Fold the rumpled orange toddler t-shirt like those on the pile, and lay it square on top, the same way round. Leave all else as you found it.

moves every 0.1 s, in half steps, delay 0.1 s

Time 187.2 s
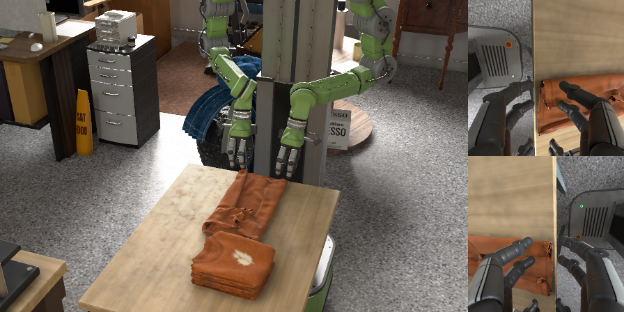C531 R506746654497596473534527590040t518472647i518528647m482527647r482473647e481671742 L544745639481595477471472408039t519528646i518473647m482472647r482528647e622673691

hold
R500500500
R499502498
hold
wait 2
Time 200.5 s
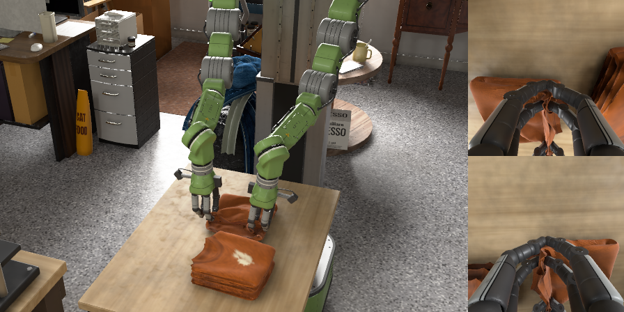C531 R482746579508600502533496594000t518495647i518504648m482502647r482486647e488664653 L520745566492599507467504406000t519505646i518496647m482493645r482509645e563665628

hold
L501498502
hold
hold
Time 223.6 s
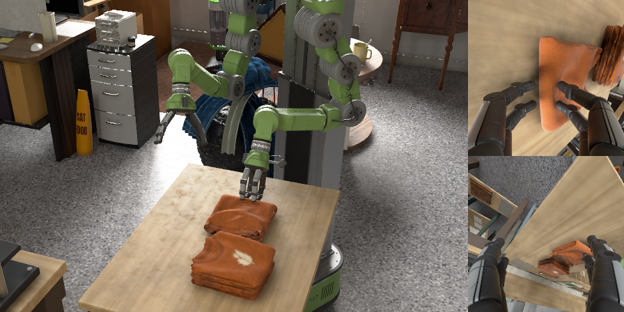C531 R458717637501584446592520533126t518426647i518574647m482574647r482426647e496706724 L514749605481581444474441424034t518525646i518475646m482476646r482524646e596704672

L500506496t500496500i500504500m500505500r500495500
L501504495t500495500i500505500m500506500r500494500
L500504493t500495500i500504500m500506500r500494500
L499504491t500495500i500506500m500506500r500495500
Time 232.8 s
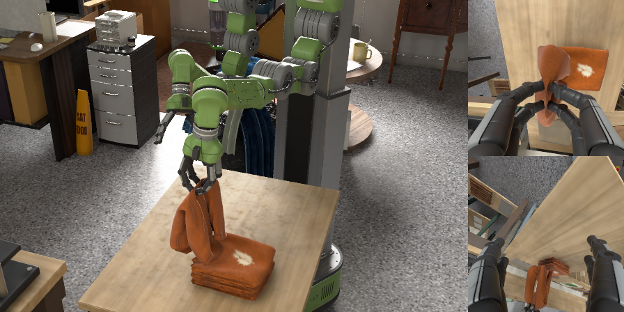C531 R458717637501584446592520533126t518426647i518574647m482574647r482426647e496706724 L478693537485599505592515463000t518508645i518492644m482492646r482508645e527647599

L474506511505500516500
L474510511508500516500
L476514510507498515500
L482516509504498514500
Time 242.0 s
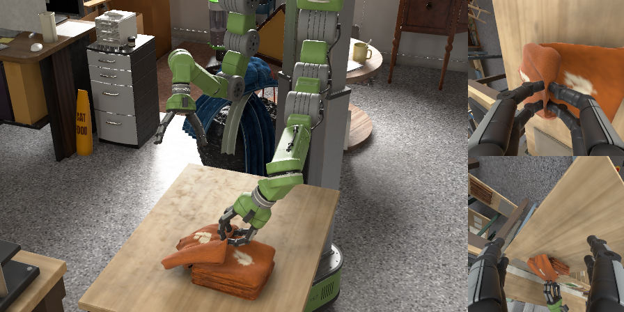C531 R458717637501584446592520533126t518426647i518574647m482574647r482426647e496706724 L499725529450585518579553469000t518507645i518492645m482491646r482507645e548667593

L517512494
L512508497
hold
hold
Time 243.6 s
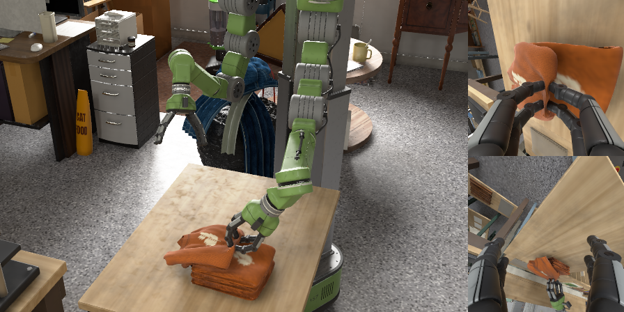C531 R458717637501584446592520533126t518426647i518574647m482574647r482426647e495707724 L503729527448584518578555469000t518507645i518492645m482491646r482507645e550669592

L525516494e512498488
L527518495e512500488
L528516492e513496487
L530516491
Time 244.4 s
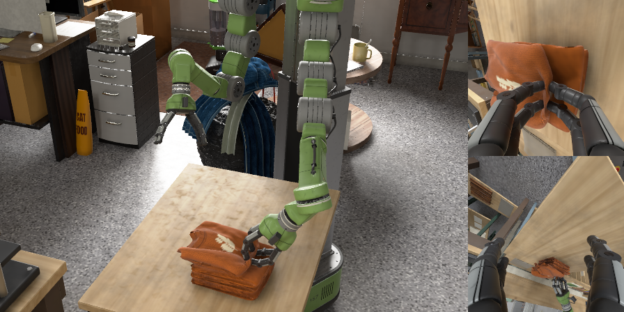C531 R458717637501584446592520533126t518426647i518574647m482574647r482426647e495707724 L514737523448583519577556469000t518507645i518492645m482491646r482507645e555667586

L524504493500500500500
L520504495
L511502498
hold
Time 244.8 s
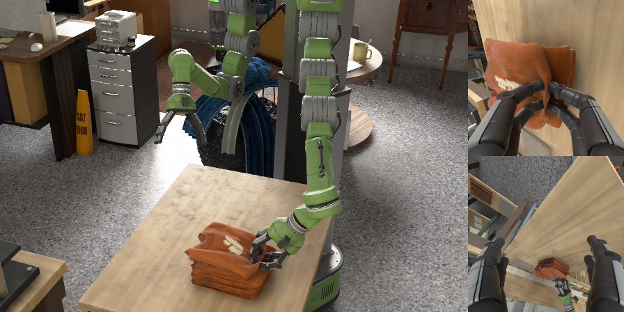C531 R458717637501584446592520533126t518426647i518574647m482574647r482426647e495707724 L519738521447583519577556469000t518507645i518492645m482491646r482507645e558665584

hold
hold
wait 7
Re499498498 Le500520504
Re499496498 Le500530507
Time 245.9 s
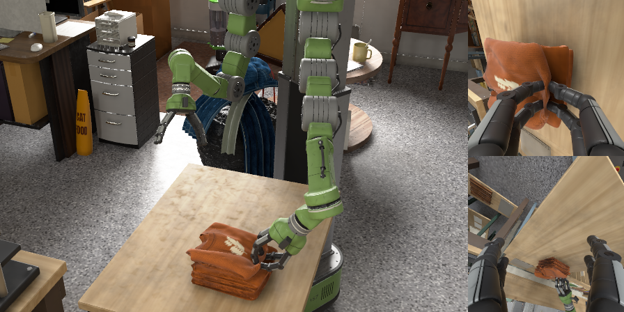C531 R458717637501584446592520533126t518426647i518574647m482574647r482426647e495707724 L520738521447583519577556469000t518507645i518492645m482491646r482507645e558665584

hold
L499500503
Le501522506
L502496503500498500500
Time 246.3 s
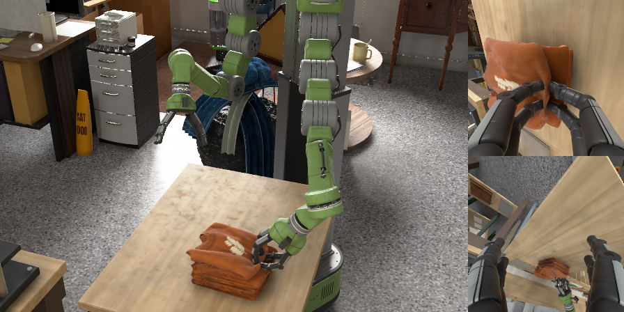C531 R458717637501584446592520533126t518426647i518574647m482574647r482426647e495706724 L520738521448583519577556469000t518507645i518492645m482491646r482507645e558669584

L507486507499494498500
L513478511498490497500
L517474513498486497500
L519472516498486497500
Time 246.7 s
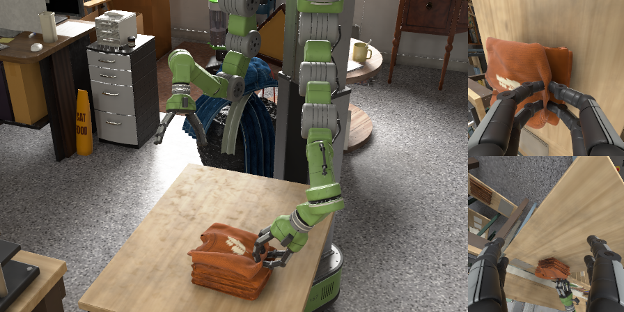C531 R458717637501584446592520533126t518426647i518574647m482574647r482426647e496706724 L521736521448584516579554472000t518507645i518492645m482491646r482507645e559673588

L519474519500484496500
L515474521500482496500
L513476525500482496500
L512478528500480496500
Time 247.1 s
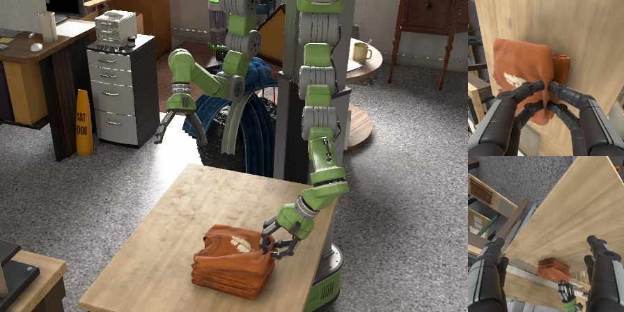C531 R458717637501584446592520533126t518426647i518574647m482574647r482426647e496706724 L525731524449586509584551481000t518507645i518492645m482491646r482507645e560679596

L510480531501478495500
L509484534500476493500
L508488537500474493500
L511488540501472495500
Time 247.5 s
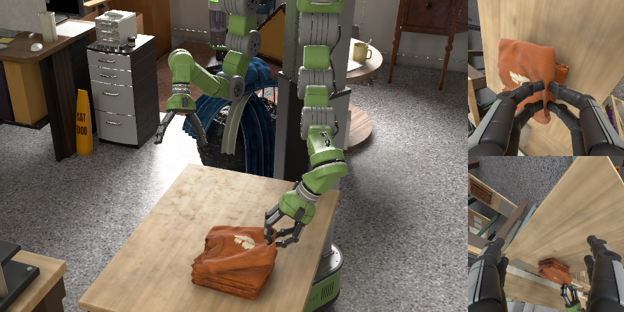C531 R458717637501584446592520533126t518426647i518574647m482574647r482426647e495706724 L527727530453588500588547495000t518507645i518492645m482491646r482507645e561684606

L509488541501470495500
L507490542503470493500
L504494545503470493500
L501500544503470493500
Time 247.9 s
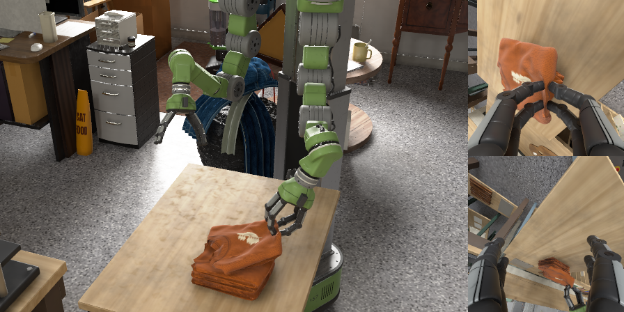C531 R458717637501584446592520533126t518426647i518574647m482574647r482426647e495706724 L529725538458590491589543515000t518507645i518492645m482491646r482507645e560688618

L498506546504468495500
L493510546502468496500
L488512549501468495500
L486514551504466495500
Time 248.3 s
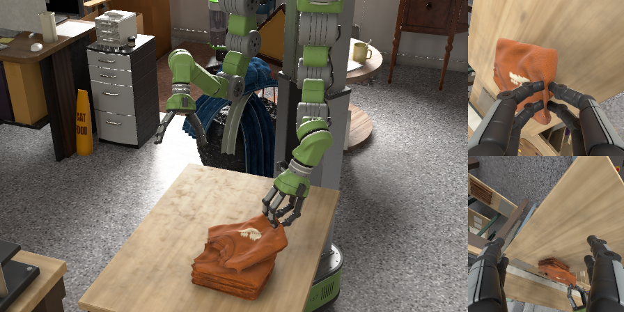C531 R458717637501584446592520533126t518426647i518574647m482574647r482426647e495706724 L528726547464592483585539536000t518507645i518492645m482492646r482507645e560692630

L488514549504466495500
L489516547504468495500
L487518548504470495500
L487520548506470494500
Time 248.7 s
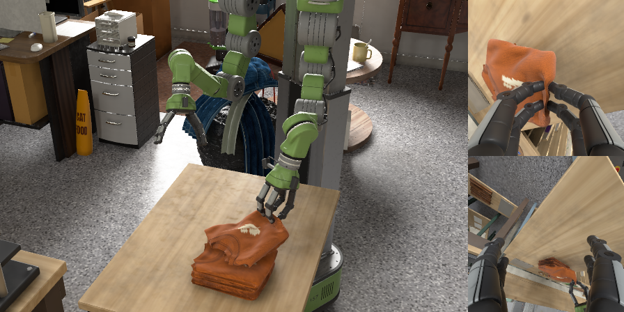C531 R458717637501584446592520533126t518426647i518574647m482574647r482426647e495706724 L526730557473594478575535556000t518507645i518492645m482492646r482507645e560694642

L487520548507468493500
L483518545507468496500
L483520545507470496500
L487522548507474496500
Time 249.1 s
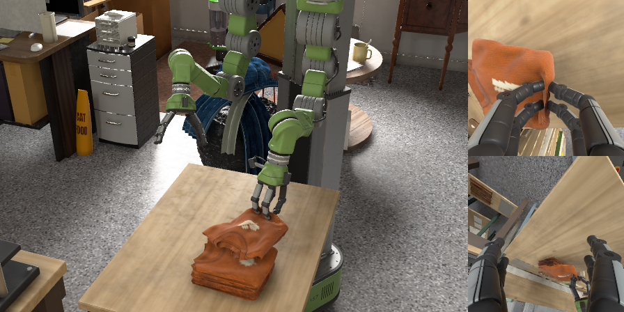C531 R458717637501584446592520533126t518426647i518574647m482574647r482426647e495706724 L523734566482596477561529573000t518507645i518492644m482492646r482507645e561695650

L491522550507476496500
L492520552506478499500
L492522552504478500500
L495522553504480500500
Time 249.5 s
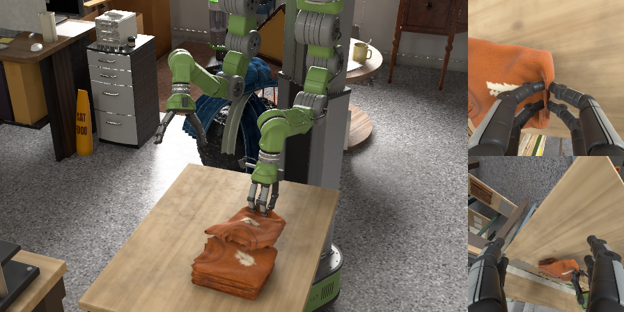C531 R458717637501584446592520533126t518426647i518574647m482574647r482426647e495706724 L520739576489597478548524585000t518507645i518492644m482492646r482507645e563695656

L497522553504482500500
L501522551504484500500
L503522547503488498500
L501500502500500500500
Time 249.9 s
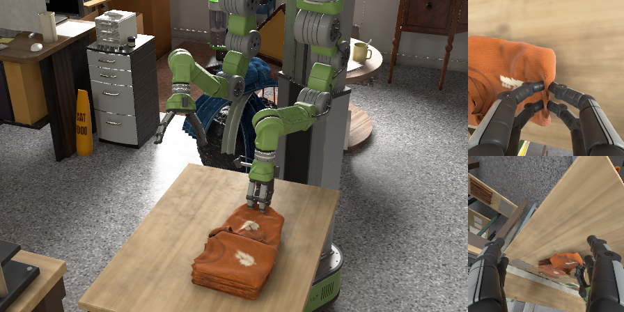C531 R458717637501584446592520533126t518426647i518574647m482574647r482426647e495706724 L519743585492597479537522590000t518507645i518492644m482492646r482507645e566695662

hold
hold
hold
hold
hold
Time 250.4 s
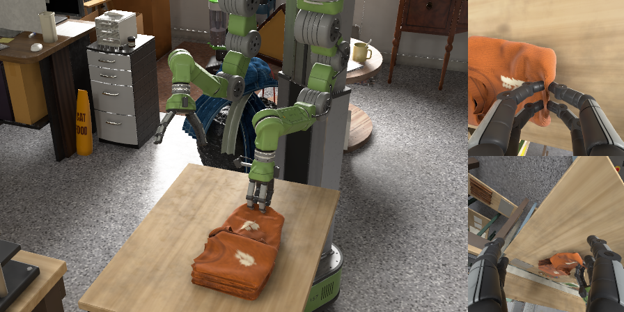C531 R458717637501584446592520533126t518426647i518574647m482574647r482426647e495706724 L519743585492597479537523590000t518507645i518492644m482492646r482507645e566695662

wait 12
R501494502
R501488502e500490500 Le501492502
R501482502e500482500 Le501486502
R501476502e501474502 L502502503e502482503
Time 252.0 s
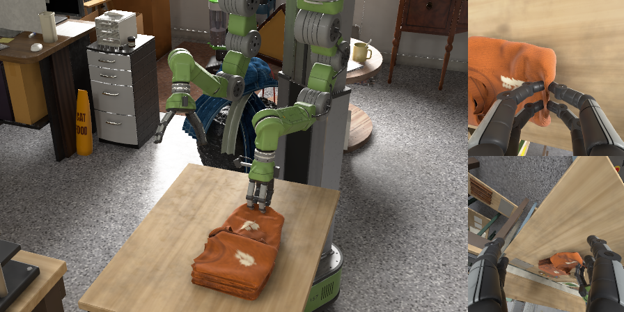C531 R458716637501584446592520533126t518426647i518574647m482574647r482426647e495706724 L519743585492597479537523590000t518507645i518492644m482492646r482508645e566694662

R501472502e501470502 Le502480503
R501466502e500466500 Le502474503
R501462502e499466498 Le502474503
R501458502e498466497 L501500502e502476503
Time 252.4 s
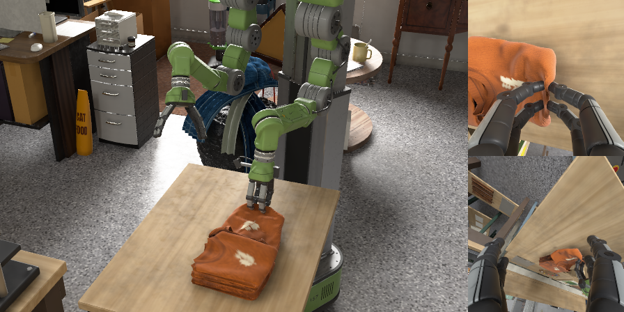C531 R458710637501584446592520533126t518426647i518574647m482574647r482426647e495699724 L519743585492598479537522590000t518507645i518492644m482492646r482508645e567690662

R502456503e498466497 Le501476502
R502460503e499466498 Le501476502
R503466501e499468498 Le501476502
R503472501e500470500 Le501476502
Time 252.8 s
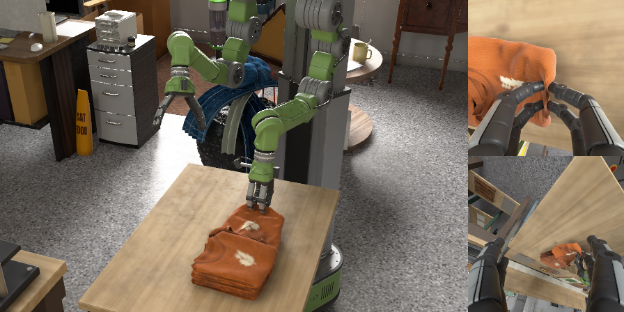C531 R458701637501584446592520533126t518426647i518574647m482574647r482426647e495692723 L519743585492598479537522590000t518507645i518492644m482492646r482508645e567684662

R501472502e500470500 Le500478500
R501470502e500472500 Le500478500
R501470502e500472500 Le500478500
R501472502e500472500 Le500478500
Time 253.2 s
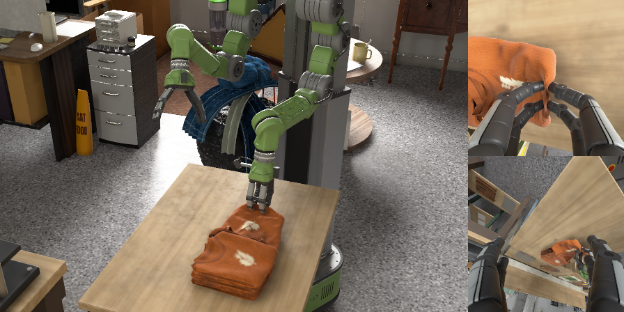C531 R458696637501584446592520533126t518426647i518574647m482574647r482426647e495686723 L519743585492598480537522590000t518507645i518492644m482492646r482508645e567680662

R501472502e500474500 Le500480500
R501474502e500476500 L502498503e500482500
R501478502e500478500 L501496502e497482499
R501480502e501480502 Le497482499
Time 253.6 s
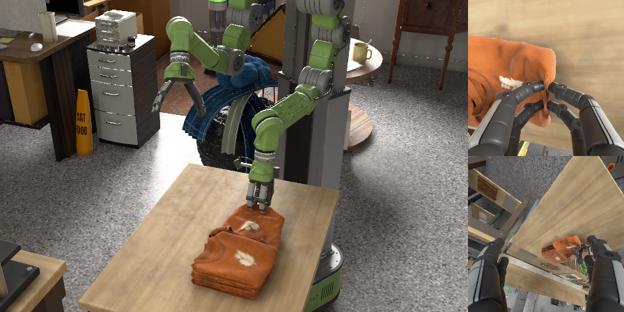C531 R458690637501584446592520533126t518426647i518574647m482574647r482426647e495680723 L519743585492598479537522590000t518507645i518492644m482492646r482508645e567675662

R501484502e503482501 Le497484499
R502490503e505484504 Le497486499
Re505490504 Le498490501
hold
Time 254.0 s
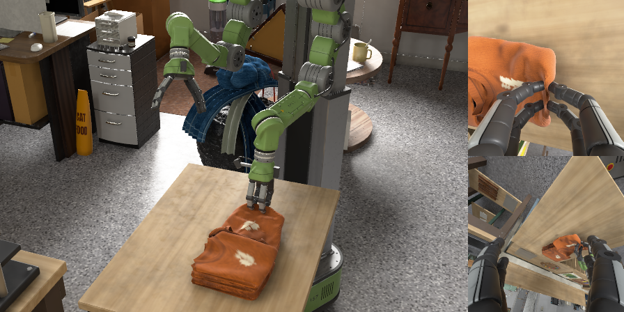C531 R458687637501584446592520533126t518426647i518574647m482574647r482426647e495676724 L519743585492598480537522590000t518507645i518492644m482492646r482508645e566672662

hold
hold
hold
hold
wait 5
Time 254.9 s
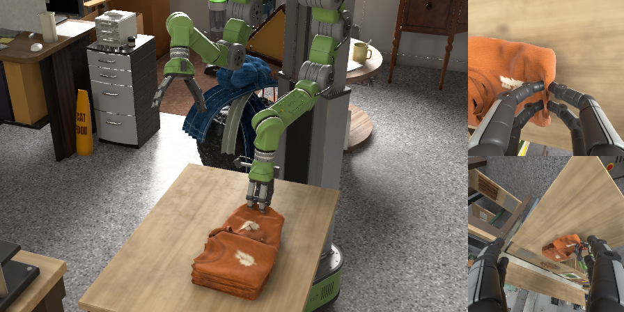C531 R458687637501584446592520533126t518426647i518574647m482574647r482426647e496676724 L519743585492597479537522590000t518507645i518492644m482492646r482508645e566671662

hold
R501498502
hold
hold
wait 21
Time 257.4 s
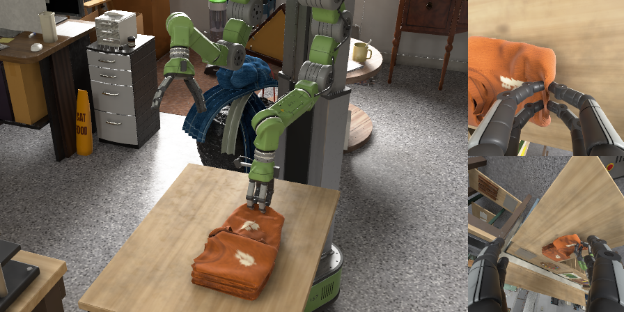C531 R458687637501584446592520533126t518426647i518574647m482574647r482426647e495676724 L519743585492597479537522590000t518507645i518492644m482492646r482508645e566671662

hold
hold
L501498502
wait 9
Re500498500 Le501516502
hold
hold
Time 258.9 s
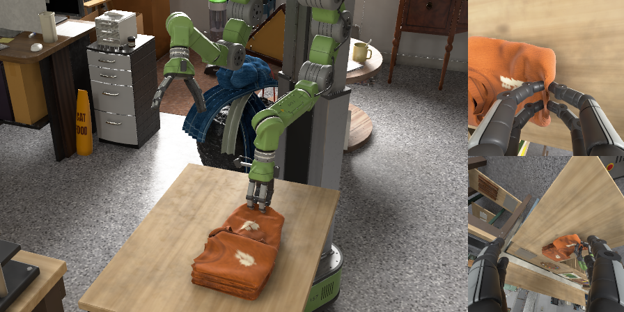C531 R458687637501584446592520533126t518426647i518574647m482574647r482426647e496676724 L519743585492597479537522590000t518507645i518492644m482492646r482508645e567673662

L502502511500498500500
L503510520502496499500
L502514527502496499500
L503514531502496499500
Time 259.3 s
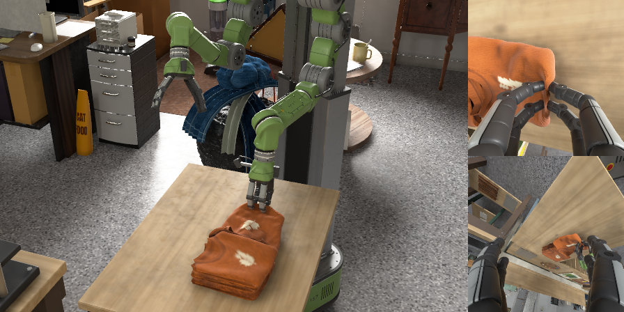C531 R458687637501584446592520533126t518426647i518574647m482574647r482426647e496676724 L520744587492598480536522591000t518507645i518492644m482492646r482508645e567673663

L504516537500496500500
L506518541501496502500
L509516541
L501498502500500500500
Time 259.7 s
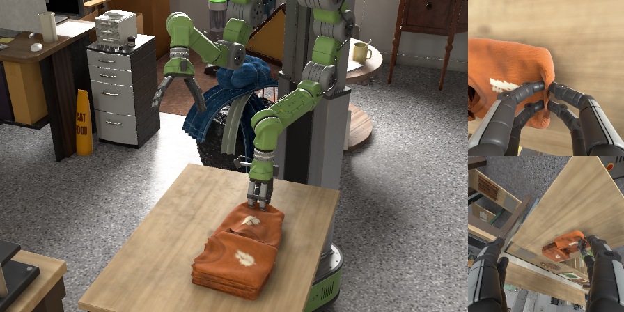C531 R458687637501584446592520533126t518426647i518574647m482574647r482426647e496676724 L520747594493598480534521592000t518507645i518492644m482492646r482508645e571673667

hold
hold
hold
hold
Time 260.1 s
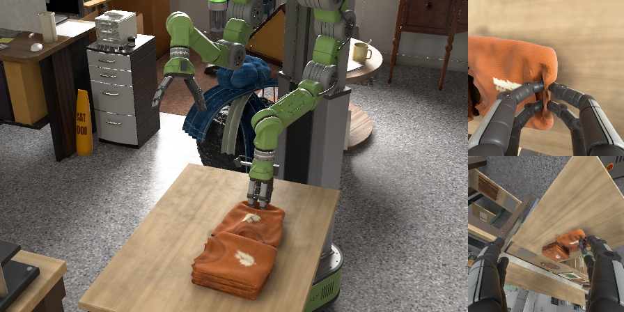C531 R458687637501584446592520533126t518426647i518574647m482574647r482426647e496676724 L520747594493598480534521592000t518507645i518492644m482492646r482508645e571673667

hold
hold
R499500503t500501500 L500498500
R498502504i500499500r500501500 L499496498t500482490i500526485m500530482r500472484
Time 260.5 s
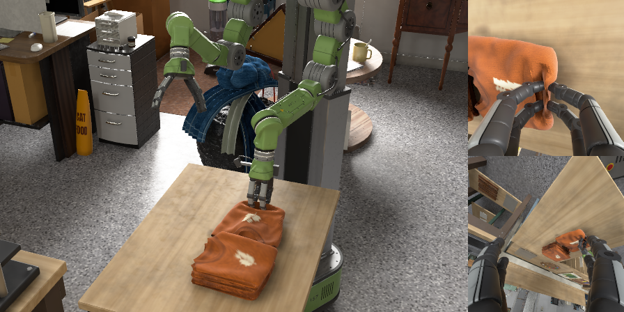C531 R458687637501584446592520533126t518426647i518574647m482574647r482426647e496676724 L520747594493598480534521592000t518507645i518492644m482492646r482508645e571673667

R498504504503498501500t500504501i500493502m500493502r500507502 L499492498t500497497i500508495m500510493r500491495
R497504507504498500500t500502500i500498500m500498500r500502500 L498486497t500504501i500497501m500498499r500503501
R496506509505498501500t500503501i500496501m500495501r500504501 L494478494t500511501i500488502m500489500r500512501
R494510513505498501500t500510502i500486503m500486503r500514503 L490470492t500508502i500490503m500492501r500510502
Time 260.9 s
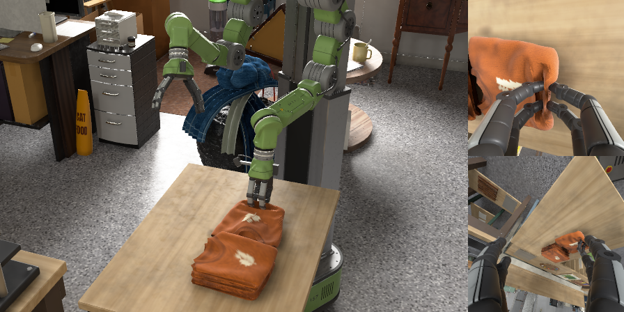C531 R458688638502585447592519534125t518429647i518570648m482570648r482430648e495676724 L520746594493598480534521592002t518510645i518492644m482490646r482508645e570673666

R491512512507498500500t500502499i500499499m500499499r500501499 L486462492t500510501i500489502m500489501r500512502
R489512513508498502500t500504500i500494501m500494501r500506501 L483458492500502500500t500510501i500489501m500489501r500511501
R488514514510496501500t500496498i500506497m500506497r500493497 L482464490502512496500t500513500i500486500m500486500r500514500
R485520518510494501500t500502499i500501498m500500498r500499498 L484476489503526493500t500511500i500489500m500489500r500511500
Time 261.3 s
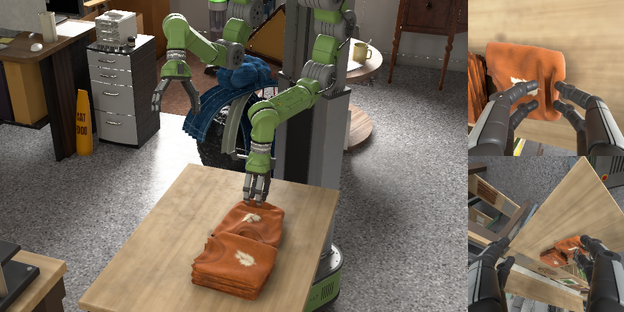C531 R456690640502588452591518536114t518434648i518564649m482564649r482436649e495675724 L517739592493598480534521592028t518522647i518478647m482478647r482522647e569672664

R483522518511496503500t500503499i500501498 L485480491505536492500
R484524519513496502500t500506500i500498499m500497499r500502499 L485478491505540492500
R483524522513494502500t500505500i500496500m500496500r500503500 L483476492505544490500
R482524525513494502500i500496500m500495500r500506500 L481478495505550490500
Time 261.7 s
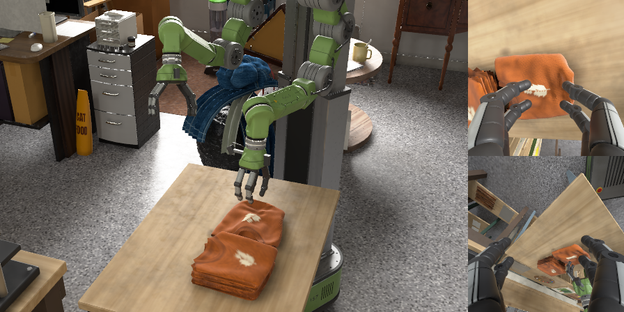C531 R452695644503591459590516541111t518437647i518564647m482563647r482435647e493674723 L513734589494599484555516582049t518533647i518468647m482468647r482532647e565671659

R481524523514494503500i500495500m500495500r500504500 L479478496505556490500
R480524521514496503500t500504500i500493500m500495500r500506500 L478476495504560491500
R481526519515496502500t500508500i500496500m500495500 L475476497504566491500
R481526519515494502500t500509500i500494500m500495500r500506500 L472482501504572491500
